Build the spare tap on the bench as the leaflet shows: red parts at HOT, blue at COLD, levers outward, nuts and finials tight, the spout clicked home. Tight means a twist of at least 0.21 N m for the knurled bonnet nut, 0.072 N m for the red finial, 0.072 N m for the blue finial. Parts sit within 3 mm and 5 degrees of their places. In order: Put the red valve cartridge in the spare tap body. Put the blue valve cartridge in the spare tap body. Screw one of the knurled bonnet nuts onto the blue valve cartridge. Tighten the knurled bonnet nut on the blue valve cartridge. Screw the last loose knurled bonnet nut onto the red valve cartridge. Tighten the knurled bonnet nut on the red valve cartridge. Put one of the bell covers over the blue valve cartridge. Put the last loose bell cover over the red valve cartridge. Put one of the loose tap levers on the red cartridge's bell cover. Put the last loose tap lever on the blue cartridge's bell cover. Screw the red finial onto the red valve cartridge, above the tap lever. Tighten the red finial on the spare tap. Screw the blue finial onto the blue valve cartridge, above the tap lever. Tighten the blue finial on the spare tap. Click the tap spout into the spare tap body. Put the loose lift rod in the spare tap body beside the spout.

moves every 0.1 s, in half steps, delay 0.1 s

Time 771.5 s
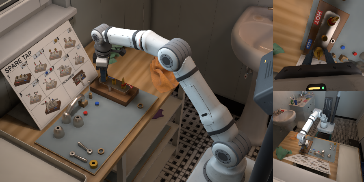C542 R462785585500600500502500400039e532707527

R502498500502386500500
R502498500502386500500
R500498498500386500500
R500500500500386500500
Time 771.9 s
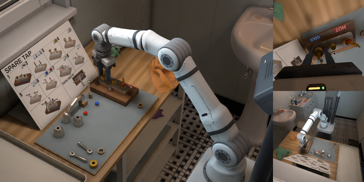C542 R462785585499600500575501434039e533706526

R500500500502386500500
R500500500502386500500
R500498500500386500500
R500500500500386500500
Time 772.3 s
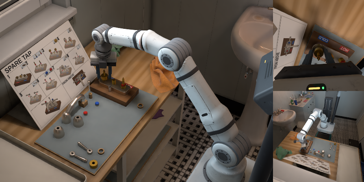C542 R462785585499600500600501510039e533706526

R502500500500392500500
R502498500502430500500
R500498500
R500500500500496500500
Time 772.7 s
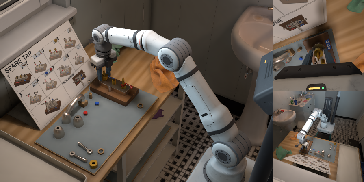C542 R463785585499600500570501572039e533706526

hold
R500500500
hold
hold
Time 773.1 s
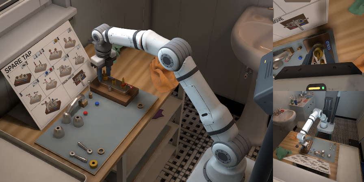C542 R462785585499600500568501573039e533706526

R500500500500454500500
R500500500502408500500
R500500500502388500500
R500498500502386500500
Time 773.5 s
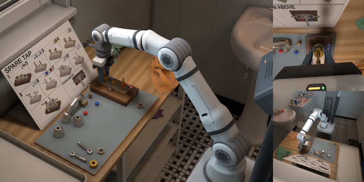C542 R462785585499600500533500594039e533706526

R500498500500386500500
R502500500500386500500
R502500500502386500500
R500500500502386500500
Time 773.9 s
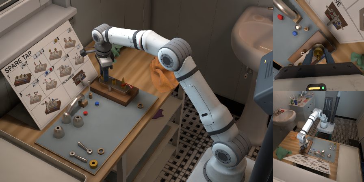C542 R462785585499600499454500589039e533706527

R500498500502386500500
R500500500500386500500
R500498500500386500500
R500500500502386500500
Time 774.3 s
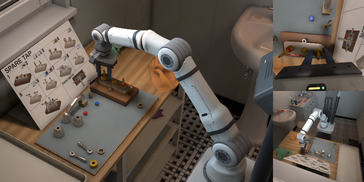C542 R462785585499600499404499526039e533706526

R500500500502386500500
R500500498502392500500
R500500500500430500500
hold
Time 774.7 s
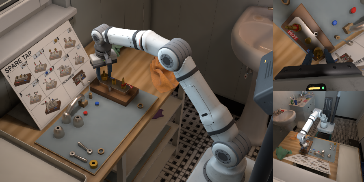C542 R462785585499600500413499451039e533706526

hold
R500500500500500500480
hold
hold
hold
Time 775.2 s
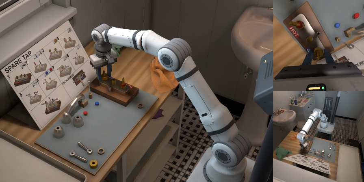C542 R462785585499600500415499447034e533707526

R500498498
hold
R500498498500508500500
R500498498500546500500
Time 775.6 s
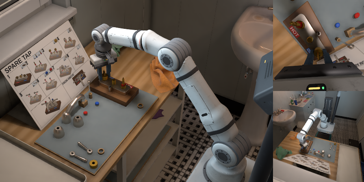C542 R463785585499600500414499449030e533707526

R500498498500588500500
R500498498500610500500
R500498498500616500500
R498498498498616500500
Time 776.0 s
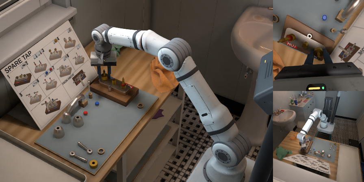C542 R463785585500600500400500506030e533707526

R498498498498616502500
R498498498500616502500
R498498498500616502500
R498498498498616502500
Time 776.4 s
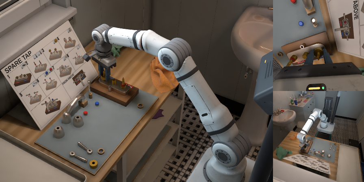C542 R463786585500600500437500577030e533706526

R496498498498616502500
R496498500500616502500
R496498500500614502500
R496498500498614502500
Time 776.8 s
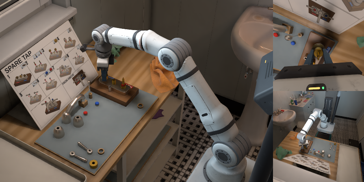C542 R463786585500600500523500597030e533706526

R496498500498616502500
R496498500500616502500
R496498500500616502500
R498498502500616502500
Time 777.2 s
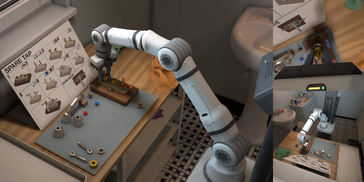C542 R463786585500600500582500558030e533706526

R498498502500616502500
R498498502500616502500
R498498502500616502500
R498498502500616502500
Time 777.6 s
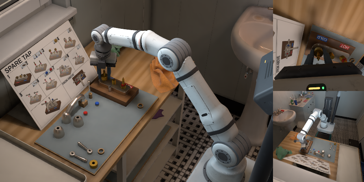C542 R463786585500600500595500470030e532707526

R498498502500616502500
R500498502500616502500
R500498502500616502500
R500498502500614502500
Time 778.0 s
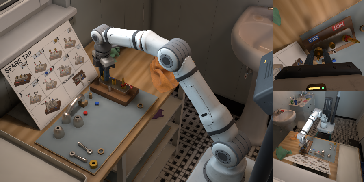C542 R462786585500600499551500414030e532707527

R500498500500614502500
R500498500500614502500
R500498500500608502515
R500498500500568500509
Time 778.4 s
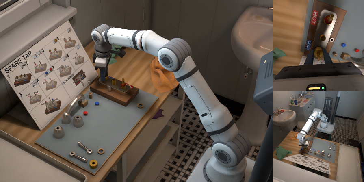C542 R462786585499600500472499404030e532707527

R500498500500526500500
hold
R500500500500494502500
R500500500500456500500
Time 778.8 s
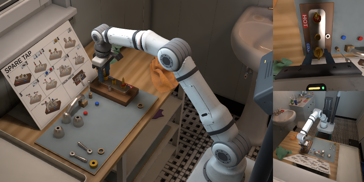C542 R462786585499600500453499412039e532707527

R502500500500424500500
R500500498500438500500
hold
hold
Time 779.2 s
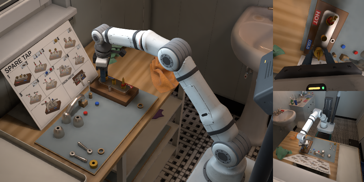C542 R462786585499600500490499401039e533707527

hold
R502500500500456500500
R500500500502412500500
R500500502502392500500
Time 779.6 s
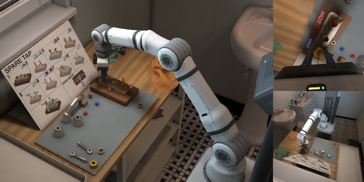C542 R462786585499600500510500401039e533707526

R500498500500392500500
R502500500500392500500
R500500500500392500500
R500498500500390500500
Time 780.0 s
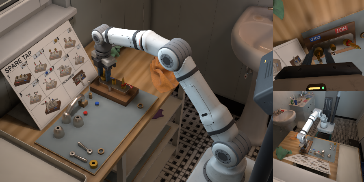C542 R462786585499600500583501444039e533707526

R500500500500390500500
R502500500502392500500
R500500500502392500500
R500498500500390500500
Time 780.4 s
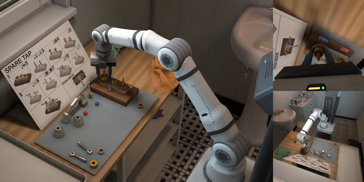C542 R463786585499600500600501510039e533706526

R500500500500390500500
R500500500500392500500
R500498498502392500500
R500498500502390500500
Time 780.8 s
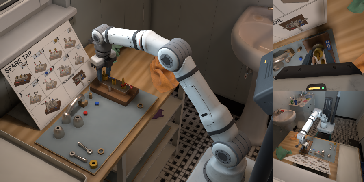C542 R462786585499600499564501577039e533707527

R502498500502390500500
R500500500500392500500
R500500500500392500500
R500500500502390500500
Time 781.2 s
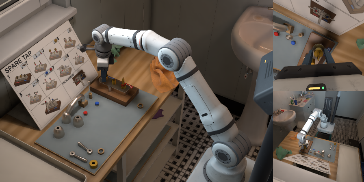C542 R462786585499600499490500600039e533706526

R502500500502390500500
R500500500502392500500
R500500500500398500500
R500500500500434500500
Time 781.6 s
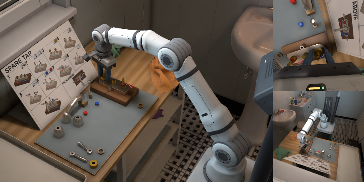C542 R462786585499600500418499557039e533707526

hold
hold
R500498500500500500480
hold
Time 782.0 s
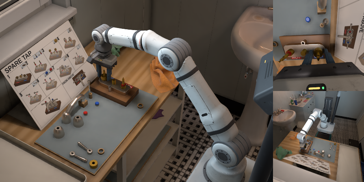C542 R462786585499600500412499547039e533707527

hold
hold
hold
hold
R498500500500508500500
